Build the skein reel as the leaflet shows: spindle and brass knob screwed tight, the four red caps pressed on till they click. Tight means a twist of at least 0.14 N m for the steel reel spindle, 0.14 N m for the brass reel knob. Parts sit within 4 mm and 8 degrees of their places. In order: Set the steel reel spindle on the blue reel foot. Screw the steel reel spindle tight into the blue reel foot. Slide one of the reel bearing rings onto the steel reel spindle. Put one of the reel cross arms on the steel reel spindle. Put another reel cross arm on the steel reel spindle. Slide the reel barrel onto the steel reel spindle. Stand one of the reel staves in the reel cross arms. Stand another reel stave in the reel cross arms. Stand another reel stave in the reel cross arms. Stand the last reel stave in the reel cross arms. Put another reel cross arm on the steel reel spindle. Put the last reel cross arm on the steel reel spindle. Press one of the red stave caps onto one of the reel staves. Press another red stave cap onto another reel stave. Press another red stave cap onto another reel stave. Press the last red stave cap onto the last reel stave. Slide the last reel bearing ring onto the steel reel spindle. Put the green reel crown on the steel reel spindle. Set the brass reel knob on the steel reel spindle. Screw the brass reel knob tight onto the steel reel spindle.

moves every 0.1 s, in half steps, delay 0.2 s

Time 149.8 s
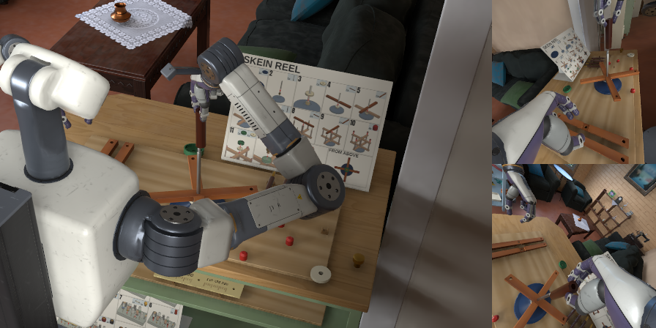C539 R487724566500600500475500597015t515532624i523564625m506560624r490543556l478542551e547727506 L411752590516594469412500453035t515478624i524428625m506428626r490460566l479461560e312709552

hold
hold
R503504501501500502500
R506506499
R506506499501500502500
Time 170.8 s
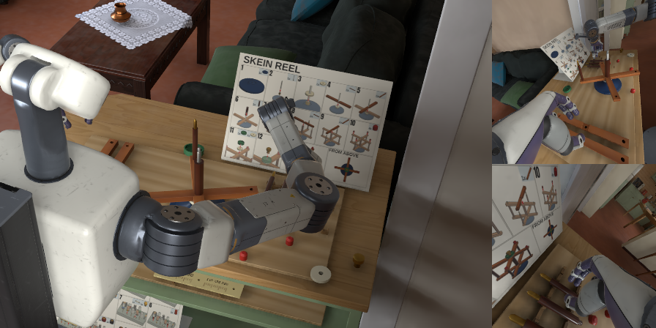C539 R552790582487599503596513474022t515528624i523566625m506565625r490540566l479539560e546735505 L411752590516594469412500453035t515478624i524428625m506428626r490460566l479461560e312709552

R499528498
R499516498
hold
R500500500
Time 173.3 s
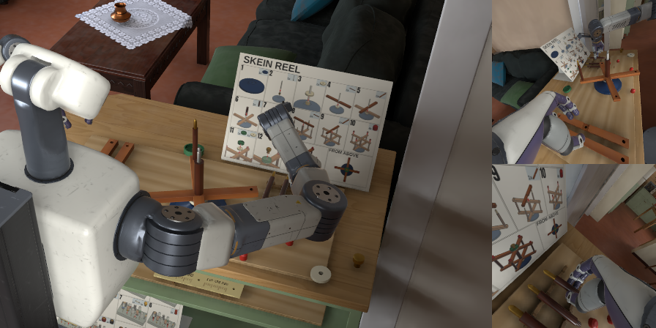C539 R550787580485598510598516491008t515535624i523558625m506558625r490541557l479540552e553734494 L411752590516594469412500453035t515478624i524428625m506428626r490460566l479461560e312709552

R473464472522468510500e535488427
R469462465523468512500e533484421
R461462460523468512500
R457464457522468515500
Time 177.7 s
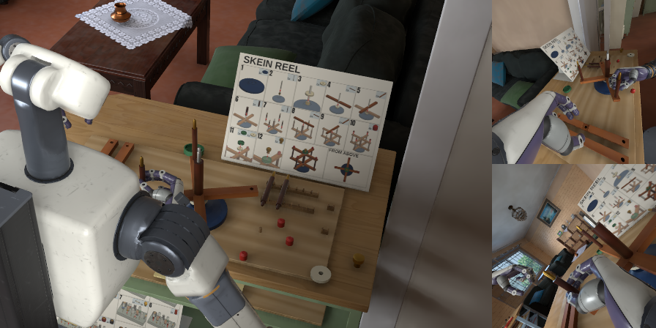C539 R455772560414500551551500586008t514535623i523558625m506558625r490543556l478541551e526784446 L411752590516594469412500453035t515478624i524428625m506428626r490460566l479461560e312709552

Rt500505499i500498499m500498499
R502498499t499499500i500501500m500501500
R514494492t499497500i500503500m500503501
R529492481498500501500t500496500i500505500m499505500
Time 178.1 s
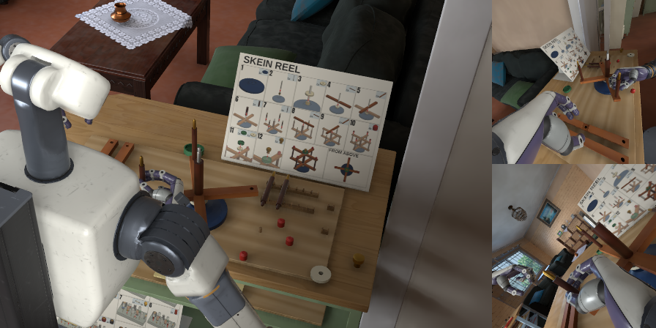C539 R455772560414500551551501586010t515534624i524558625m506559625r490543556l478541551e526784446 L411752590516594469412500453035t515478624i524428625m506428626r490460566l479461560e312709552

R544490473493502499500t500490500i500511500m500511500r500498503l501498502
R554488469486506496500t501497500i500505500m500505500r500498507l500498505
R566486470476510495500m501501500r500500505l501498505e580428480
R573488470468514493500r500500503l500500502e592410487
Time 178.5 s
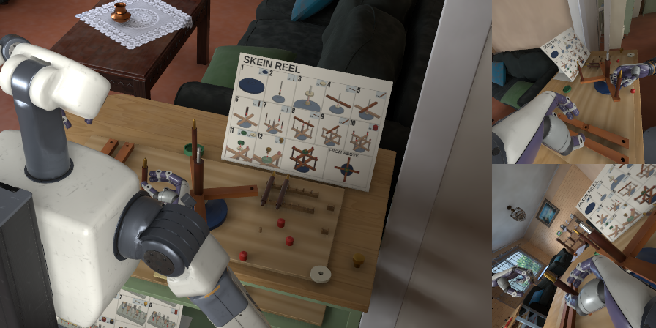C539 R461770557415502552552503585025t514527624i524567625m506567625r490541558l479540552e534778441 L411752590516594469412500453035t515478624i524428625m506428626r490460566l479461560e312709552

R580490471464514493500r500500502l500500502e591396490
R587490471463514491500e583388488
R591490478463516491500r500500502e572386489
R592494487463516491500r500500502l500500502
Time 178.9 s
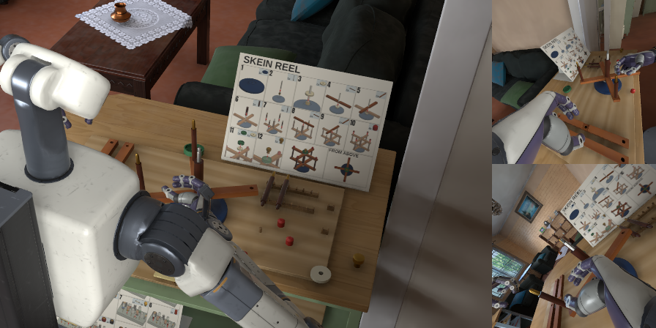C539 R476768551420518557560518578023t515528624i524566625m506566625r490541563l478539557e551758438 L411752590516594469412500453035t515478624i524428625m506428626r490460566l479461560e312709552

R589498495464516493500
R589502502464514493500
R591506510463516491500r500499501l501500501
R592508517463516491500
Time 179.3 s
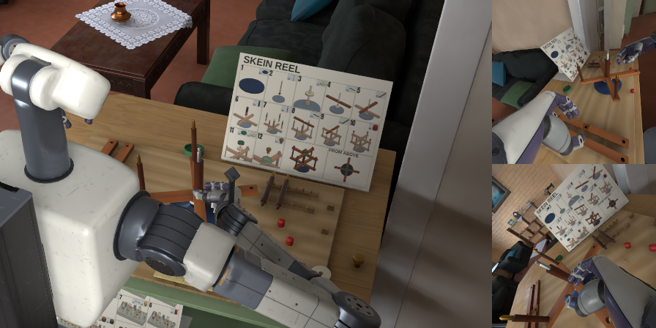C539 R495768548428537559569533564023t515528624i524566625m506566625r490541565l478539559e561739437 L411752590516594469412500453035t515478624i524428625m506428626r490460566l479461560e312709552

R592512524463516491500
R590516529463516491500
R584518535464516493500
R581518541464516493500
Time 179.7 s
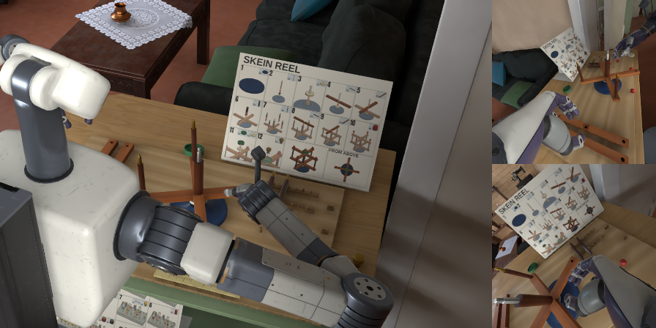C539 R514771552437555554578543546023t515528624i524566625m506566625r490540566l479539559e563734441 L411752590516594469412500453035t515478624i524428625m506428626r490460566l479461560e312709552

R576520549463516491500
R570522554463518491500e494520595
R567524561463518491500
R562524564463518491500
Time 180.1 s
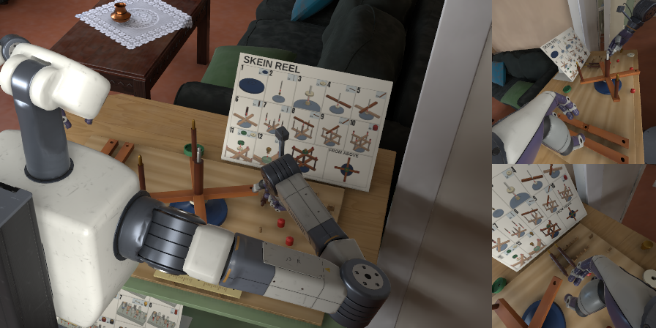C539 R530775560445571545584548526023t515528624i524566625m506566625r490540566l479539559e563738456 L411752590516594469412500453035t515478624i524428625m506428626r490460566l479461560e312709552

R551522565463518491500
R541520564463518491500
R527520563463518491500
R515518558465518490500
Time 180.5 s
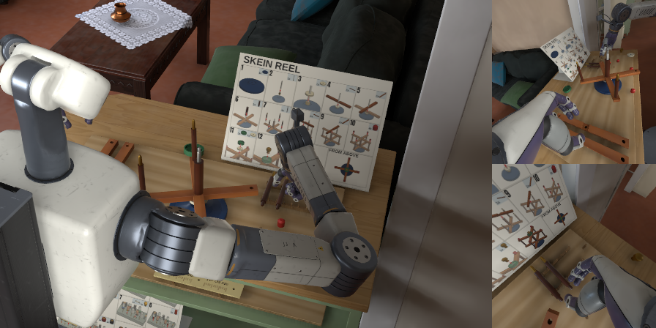C539 R542780571454583531588548503023t515528624i524566625m506566625r490540566l479539559e558740478 L411752590516594469412499453035t515478624i524428625m506428626r490460566l479461560e312709552

R500514548467518491500
R490512535471516493500
R484516521479510496500
R487518510489506497500
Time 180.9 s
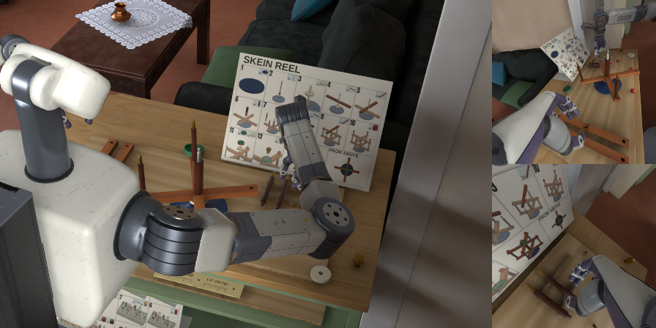C539 R544784581461591515589542482023t515528624i524566625m506566625r490540566l479539559e549738498 L411752590516594469412499453035t515478624i524428625m506428626r490460566l479461560e312709552

R492514502
hold
R500502500
hold
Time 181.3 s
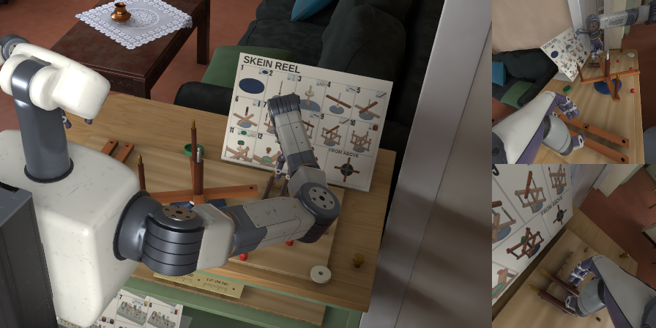C539 R542786583463592510589539476023t515528624i524566625m506566625r490540566l479539559e547738502 L411752590516594469412500453035t515478624i524428625m506428626r490460566l479461560e312709552

hold
R501514502499500498500
R501528502
R499538503
R501538502e496510500
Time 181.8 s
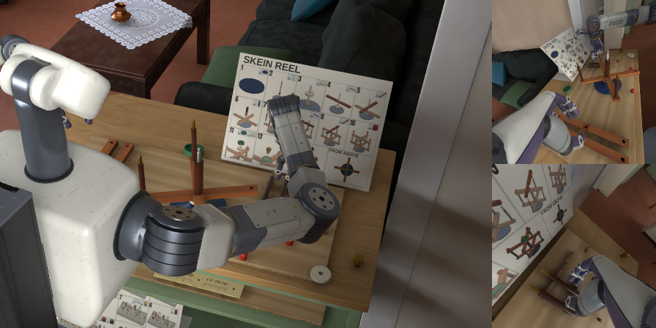C539 R542788583463593510589538476023t515528624i524566625m506566625r490540566l479539559e546739502 L411752590516594469412500453035t515478624i524428625m506428626r490460566l479461560e312709552

R501536502e497506499
R500528500
R498518501
hold
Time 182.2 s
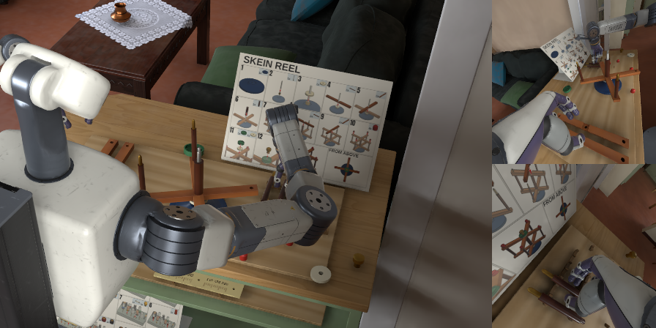C539 R542795584463593509589538476023t515528624i524566625m506566625r490540566l479539559e545741502 L411752590516594469412500453035t515478624i524428625m506428626r490460566l479461560e312709552

hold
Rt500503500i500496500m500495500
hold
Ri500496500m500495500
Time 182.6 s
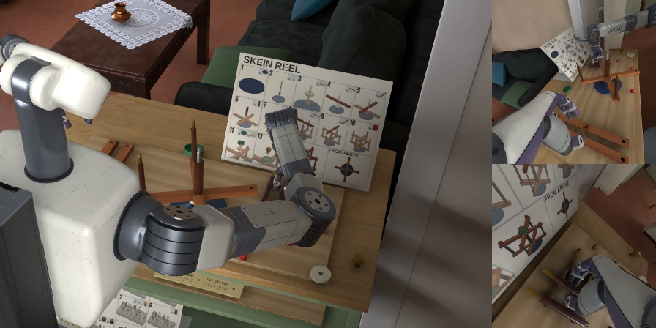C539 R542797584463593509589538476022t515528624i524566625m506566625r490540566l479539559e545742502 L411752590516594469412500453035t515478624i524428625m506428626r490460566l479461560e312709552

Rt500503500i500496500m500495500
Ri500496500m500495500
Rt500503501i500496500m500500499
Rt500503500i500495500m500501499
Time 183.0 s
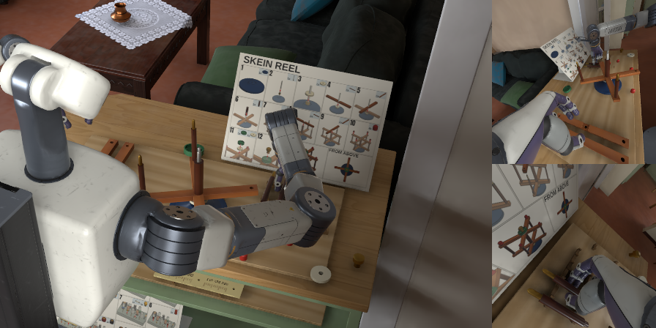C539 R542797584463593509589538476013t515532624i524560625m506560626r490540566l479539559e545742502 L411752590516594469412500453035t515478624i524428625m506428626r490460566l479461560e312709552

Rt500502500i500499500m500497499
Rt501508497i499496498m499492498r500500498l500500498
Rt501514495i498493497m499490497r500500497
Rt502515494i498492496l501500497
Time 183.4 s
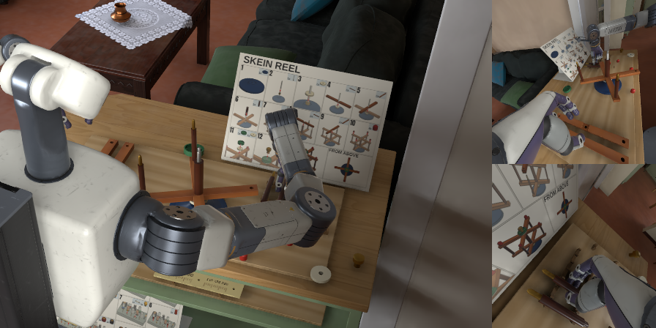C539 R542797584463593509589538476011t515533624i524559626m507559625r490540566l479539559e545741502 L411752590516594469412500453035t515478624i524428625m506428626r490460566l479461560e312709552

Rt502516494i499492497m500491496r500500497
Rt502515495r500500497l501500497
hold
Rm499490496r500500497l500500498
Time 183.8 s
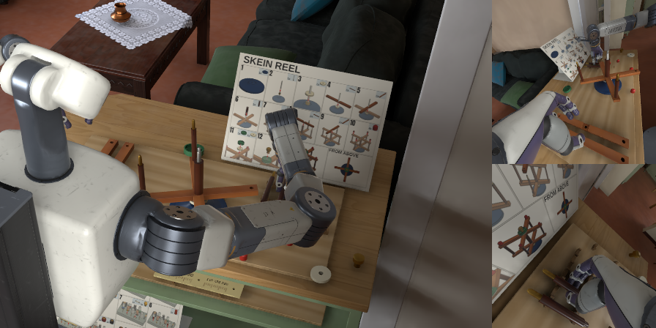C539 R542797584463593509589538476008t515534624i524558625m507558625r491540562l480539556e545741502 L411752590516594469412500453035t515478624i524428625m506428626r490460566l479461560e312709552

Rl500500498
Rr499501497l500500498
R500498500
R498486501
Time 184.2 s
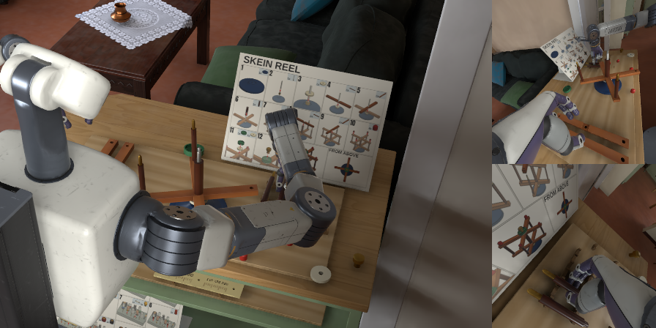C539 R542797584463593509589538476008t515534624i524558625m507558625r491540559l479539553e545741502 L411752590516594469412500453035t515478624i524428625m506428626r490460566l479461560e312709552

R498474501r500501499l500501499
R500470500507496501500
R502474499514492501500
R505476497524488502500t501516495r500501499l500501499
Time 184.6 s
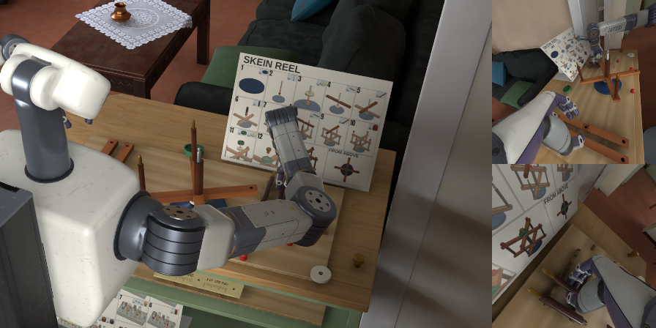C539 R542794584463593510589538476008t515534624i524557625m506557625r490541557l479540552e546740502 L411752590516594469412500453035t515478624i524428625m506428626r490460566l479461560e312709552

R505472497529484502500
R504470495534482504500
R502466496537484504500
R503466494537486504500
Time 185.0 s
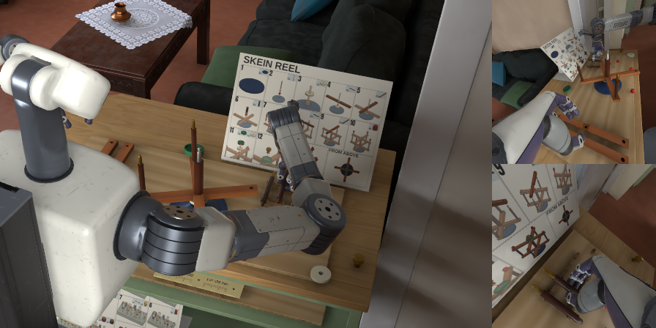C539 R543788584461590521590542491008t515533624i524557625m506557625r490542556l478541551e552741492 L411752590516594469412500453035t515478624i524428625m506428626r490460566l479461560e312709552

R501466495537486504500
R499468494539486503500
R495468491540486505500
R494468490540488505500e520496431
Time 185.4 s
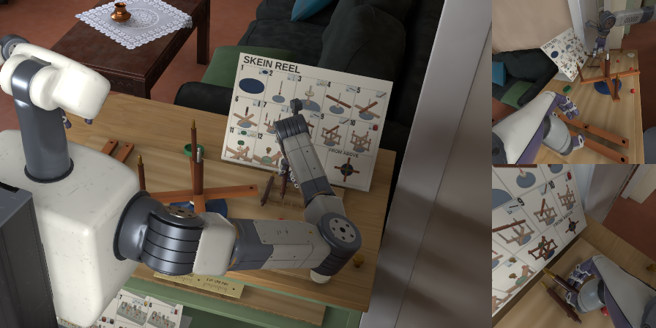C539 R543781584456581539589544511008t515534624i524557625m506557625r490542556l478541551e557742479 L411752590516594469412500453035t515478624i524428625m506428626r490460566l479461560e312709552

R494470490538490506500e517496433
R491472489538492506500
R489474488541494507500
R488474486541496507500
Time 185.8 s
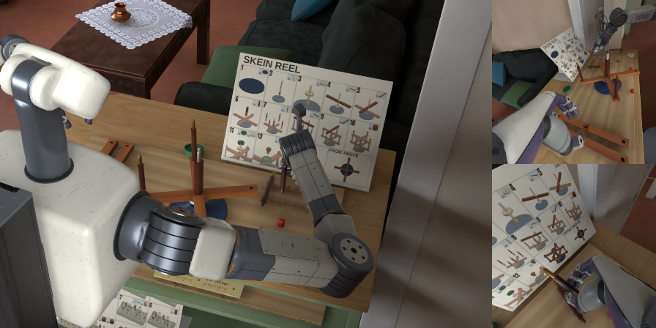C539 R541775583450567555586541530008t515534624i524557625m506557625r490542556l478541551e560742466 L411752590516594469412500453035t515478624i524428625m506428626r490460566l479461560e312709552

R485476486541498507500i498494498r499501500l500501500
R482478485540502505500
R477484483541504504500
R471486482540506502500
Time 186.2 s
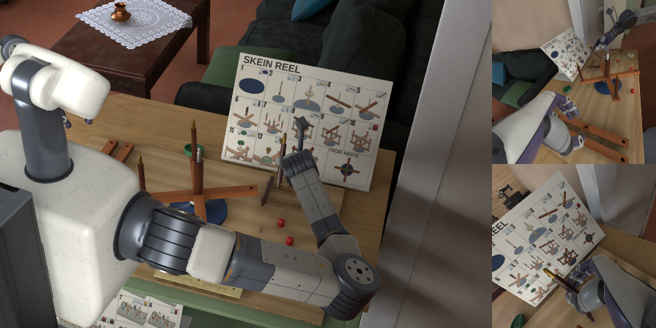C539 R538769581446547570584534542008t516534624i523558625m506557625r490542556l478542551e560744454 L411752590516594469412500453035t515478624i524428625m506428626r490460566l479461560e312709552

R468492479539508501500
R463492480537514500500
R459496477537518500500
R455498477535520496500
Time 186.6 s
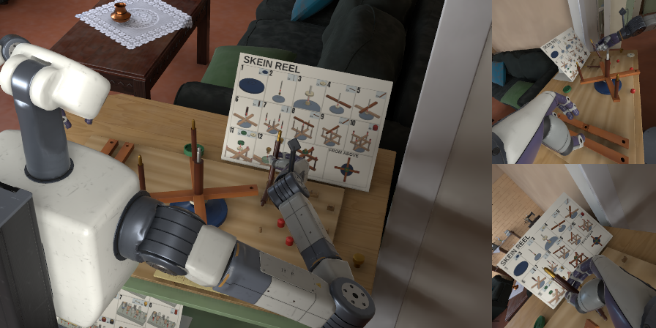C539 R533765577449526582586523546008t516534624i523558625m506557625r489543556l478542551e555755446 L411752590516594469412500453035t515478624i524428625m506428626r490460566l479461560e312709552

R457506476532524491500e376630472
R460510479528528489500
R465512479524528489500t500516494
R472510484517522490500
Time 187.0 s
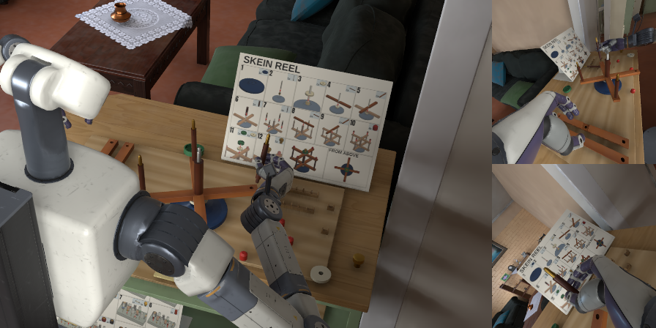C539 R525764573462508592592510537008t516534624i523558625m506557625r489543556l478542551e533778441 L411752590516594469412500453035t515478624i524428625m506428626r490460566l479461560e312709552

R481508490511516491500
R491506496
hold
hold
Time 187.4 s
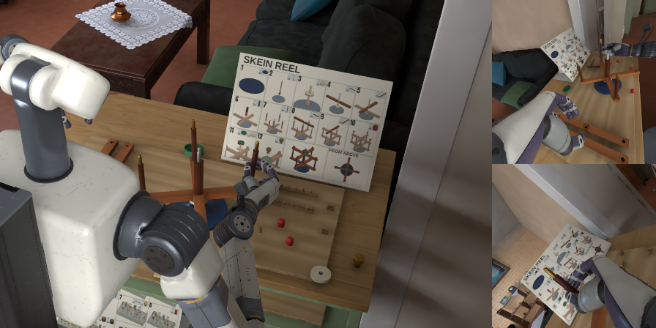C539 R520766570475500597597500525008t515534624i523558625m506557625r489543556l478542551e515788439 L411752590516594469412500453035t515478624i524428625m506428626r490460566l479461560e312709552

hold
R501500502501500497500
R501500502499500494500
R503502501496500493500
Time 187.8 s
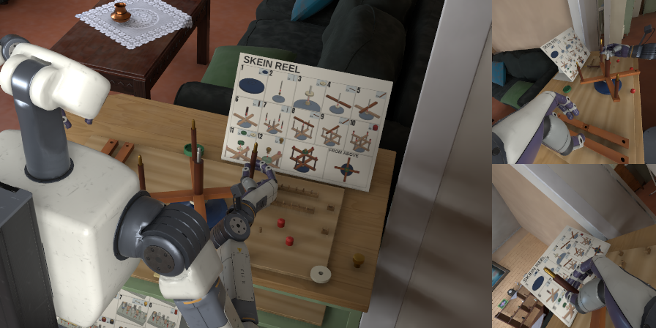C539 R520766570476500597597500524008t515534624i523558625m506557625r489543556l478542551e515789439 L411752590516594469412500453035t515478624i524428625m506428626r490460566l479461560e312709552

R503504501496500493500
R501506502497500495500
R501510502497500495500
R500514500t499516495i500494498m499491495
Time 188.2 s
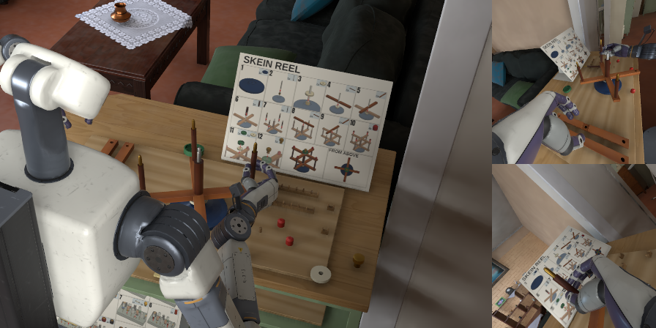C539 R521767570476503597597496524008t515534624i523558625m506557625r489543556l478542551e516788439 L411752590516594469412500453035t515478624i524428625m506428626r490460566l479461560e312709552

R500520500
R500520500
R500520500e491504496
hold
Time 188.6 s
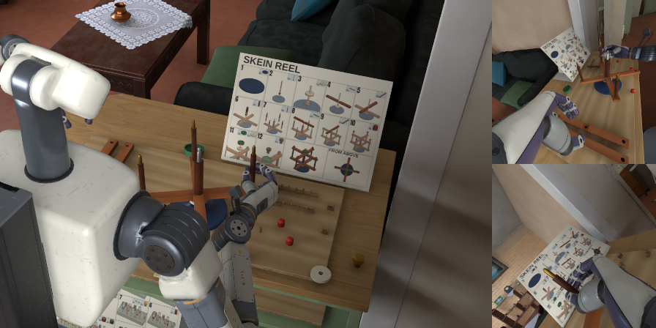C539 R521770571476505597597495525008t515534624i524558625m506557625r489543556l478542551e514789438 L411752590516594469412500453035t515478624i524428625m506428626r490460566l479461560e312709552

hold
hold
hold
hold
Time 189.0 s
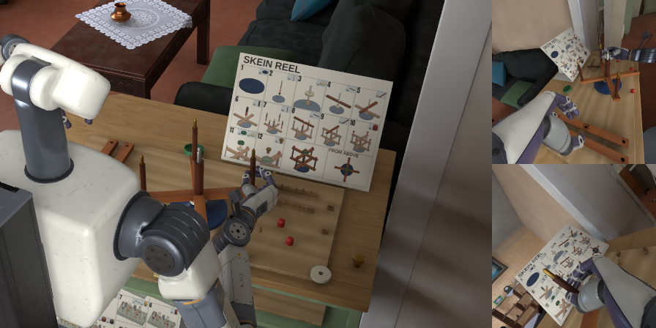C539 R521772570476505597597495525008t515534624i524558625m506557625r489543556l478542551e514789438 L411752590516594469412500453035t515478624i524428625m506428626r490460566l479461560e312709552

R502500499t500510497i499497499m500494497
R502500496t500502500i500499500m500499500
R506498483t500498500i500502500m500502500
R510494469t500497500i500504500m500504500e496494468
R515494466498500501500t500493500i500508500m500510500r500499501l500499501e499492466
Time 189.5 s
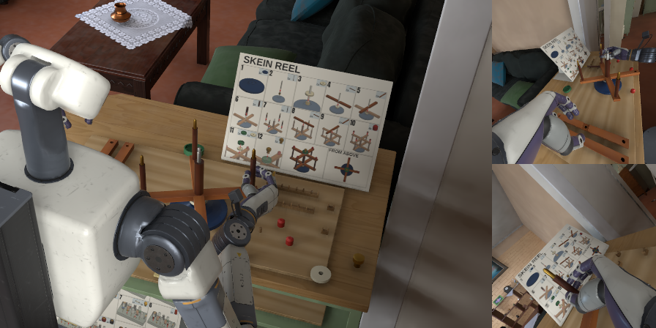C539 R521772570476505597597495525010t515532625i524558625m506557625r489543556l478542551e514789437 L411752590516594469412500453035t515478624i524428625m506428626r490460566l479461560e312709552

R520494475496500500500t500490500i500510500m500512500r500499504l500500503e516486475
R526496490486498503500t500494500m500508500l500499504e557470491
R532500500475496505500t500502500i500500501m500499500r500499507l501498506e592450503
R533502509467496507500i500497500e609436518
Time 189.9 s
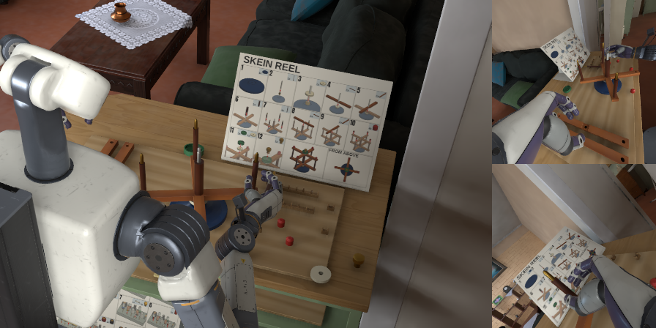C539 R524771564476507597597496525029t515524624i524567625m506569625r490542559l478542553e518785432 L411752590516594469412500453035t515478624i524428625m506428626r490460566l479461560e312709552

R530506513463496507500i500497500r500499504l501500502
R525506516459496509500l501500502
R522506518459498509500r500500502
R518506520458498508500
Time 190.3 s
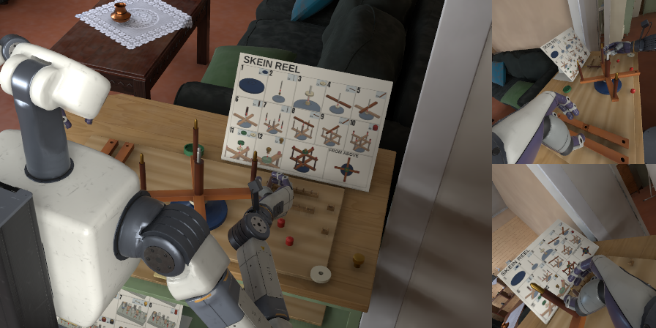C539 R530772566472526592596506527023t515527625i524566625m506566625r490540565l478540558e538773437 L411752590516594469412500453035t515478624i524428625m506428626r490460566l479461560e312709552

R515508522458500508500l500499501
R512510525459500509500
R509510527459500509500
R507510528459500509500
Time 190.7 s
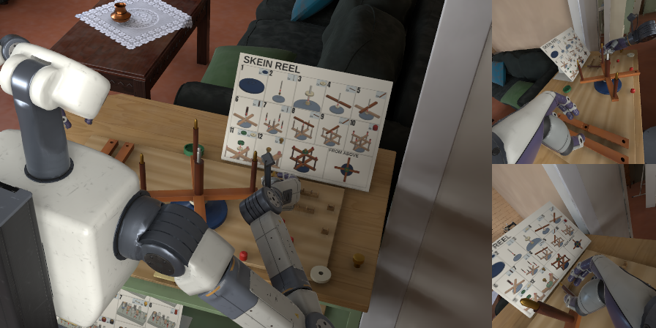C539 R534774569470549582595519524023t515528625i524566625m506566625r490540566l479539560e547766448 L411752590516594469412499453035t515478624i524428625m506428626r490460566l479461560e312709552

R504510528459502509500e510484582
R502512529460504511500
R501512530460504511500
R499512531460504511500
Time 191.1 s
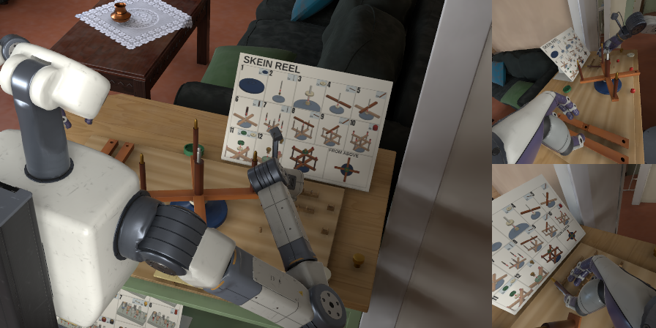C539 R535778574466567566594532516023t515528625i524566625m506566625r490540566l478539560e549763464 L411752590516594469412499453035t515478624i524428625m506428626r490460566l479461560e312709552

R498512529462504510500
R498514529462504510500
R497514527460504511500
R497514527460506511500
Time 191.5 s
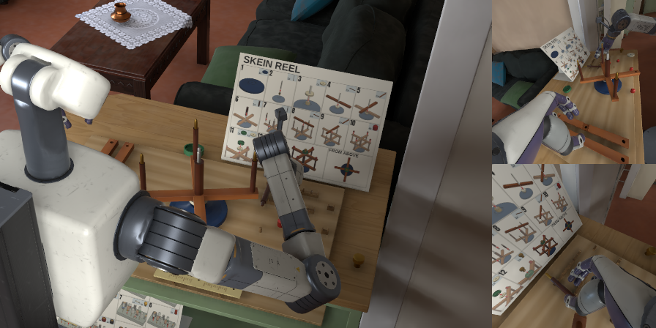C539 R534781579462580547591541503023t515528625i524566625m506566625r490540566l478539560e546761481 L411752590516594469412500453035t515478624i524428625m506428626r490460566l479461560e312709552

R496514525461506513500
R495516524463506512500
R496514521467506512500
R496514516474504508500
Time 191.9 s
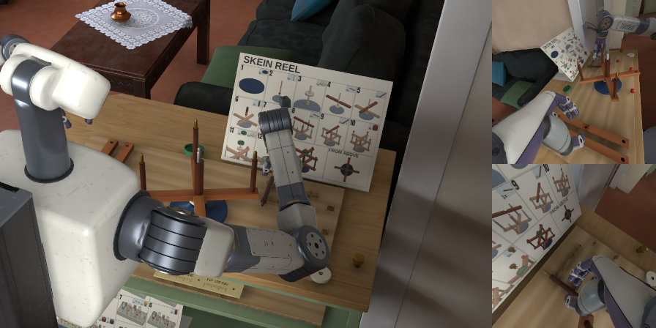C539 R533784584456586526587548488023t515528625i524566625m506566625r490540566l478539560e540756497 L411752590516594469412500453035t515478624i524428625m506428626r490460566l479461560e312709552

R497512511482502505500
hold
hold
R500500500500500500500
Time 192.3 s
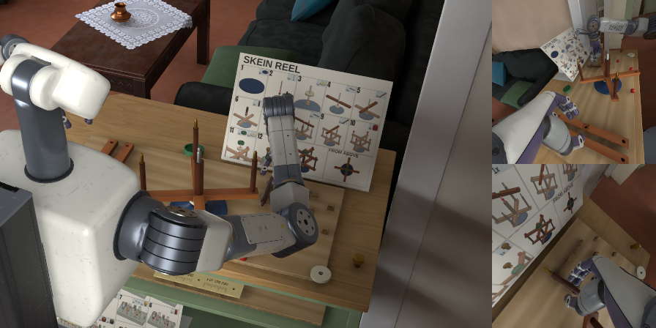C539 R533786586452587513584550478023t515528625i524566625m506566625r490540566l478539560e537752505 L411752590516594469412500453035t515478624i524428625m506428626r490460566l479461560e312709552

hold
hold
R502514499
R502528499
R502538499
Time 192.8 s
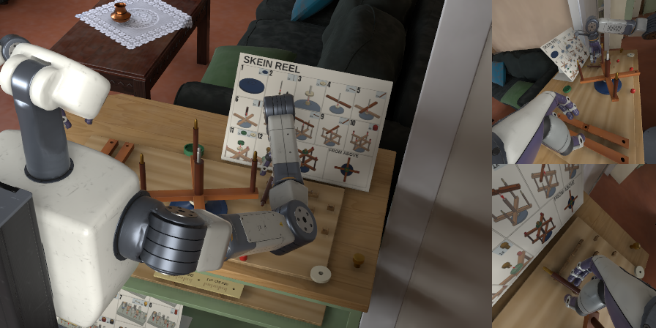C539 R532787586452587513584550478023t515528625i524566625m506566625r490540566l478539560e536752505 L411752590516594469412500453035t515478624i524428625m506428626r490460566l479461560e312709552

R503538501
R503534501500502500500e500506496
R500528500
R500518500
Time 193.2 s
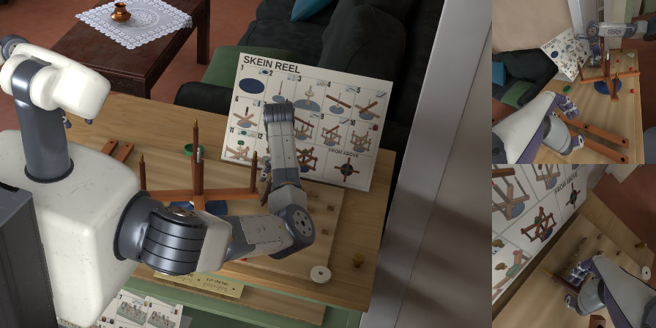C539 R533794586451586513584550478023t515528625i524566625m506566625r490540566l478539560e536755503 L411752590516594469412500453035t515478624i524428625m506428626r490460566l479461560e312709552

hold
hold
Rt500506500i500496500m500495500
R500500500
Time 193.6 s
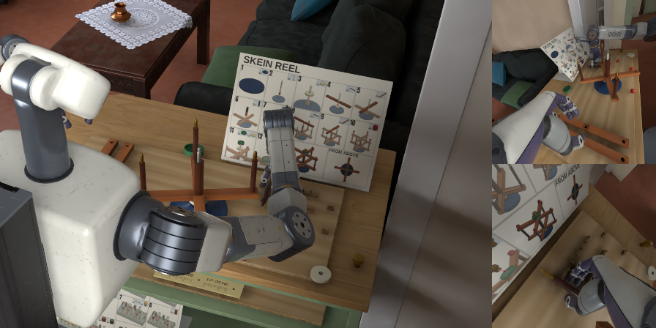C539 R533797586452587513583550477023t515528625i524565625m506566625r490540566l478539560e536755503 L411752590516594469412500453035t515478624i524428625m506428626r490460566l479461560e312709552

Rt500505500i500495500m500495500
Rt500505500i500495500m500495500
Rt500505500i500495500m500495500
Rt500500499i500495500m501500500
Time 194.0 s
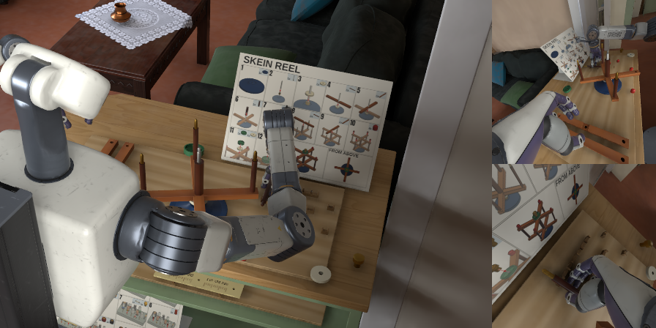C539 R533797586452587513583550477012t515533625i524560625m506560625r490540566l478539560e536755503 L411752590516594469412500453035t515478624i524428625m506428626r490460566l479461560e312709552

Rt501507498i499498499m500497499r500500499l500500499
Rt501514495i499495498m500495497r500500497l501500497
Rt502520493i498493497m499492496
Rt502518494r500500497l501501497
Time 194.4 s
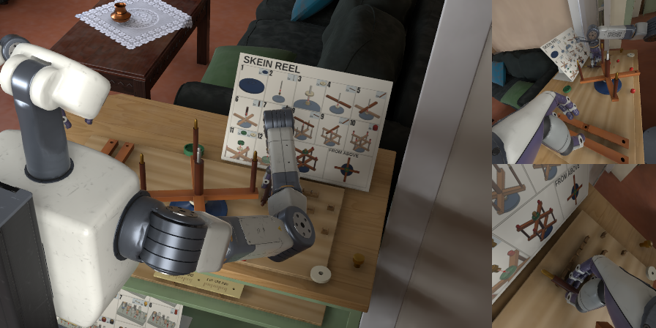C539 R533797586452587513583550477009t515534624i524559626m506559626r490540565l478539559e536755503 L411752590516594469412500453035t515478624i524428625m506428626r490460566l479461560e312709552

Ri498491497m499491496r500500497l501501497
hold
Rr500500497l500500498
hold
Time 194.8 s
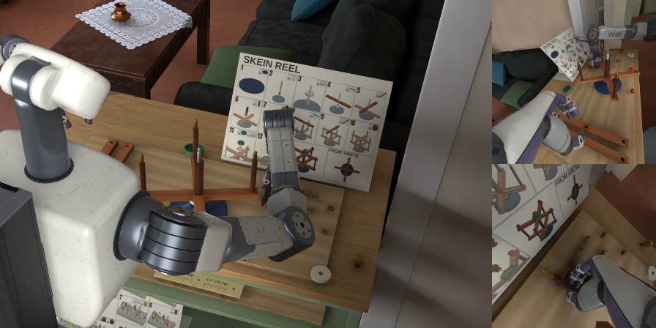C539 R533797586452586513583550477008t515535624i523559626m506559625r490540561l479540555e536755503 L411752590516594469412500453035t515478624i524428625m506428626r490460566l479461560e312709552

R500492500r500501497l500500498
R500480500
R502470499504498502500
R505472497512494505500r500501498l500501499
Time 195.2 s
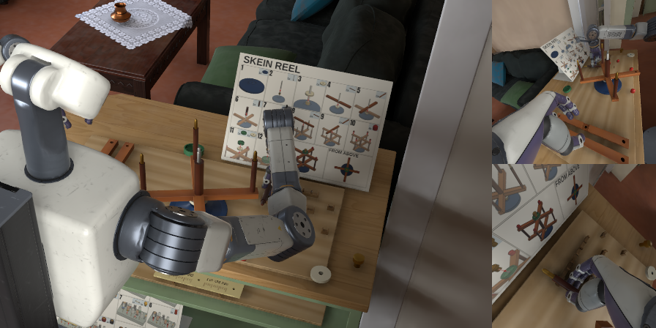C539 R533795586452587513583550477008t515535624i523559626m506559625r490541558l479540553e536755503 L411752590516594469412500453035t515478624i524428625m506428626r490460566l479461560e312709552

R511474491521488509500
R517470486530484513500
R520464479534484515500r500501499l500501499
R521460476536484514500
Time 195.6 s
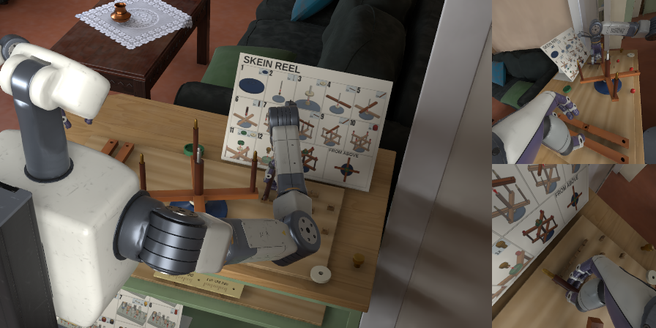C539 R534789585446582520582557490008t515535624i523559626m506559625r490542557l478541552e540756497 L411752590516594469412500453035t515478624i524428625m506428626r490460566l479461560e312709552

R519460473536484511500
R517458470536484511500
R515460466536484511500
R513462463537484513500
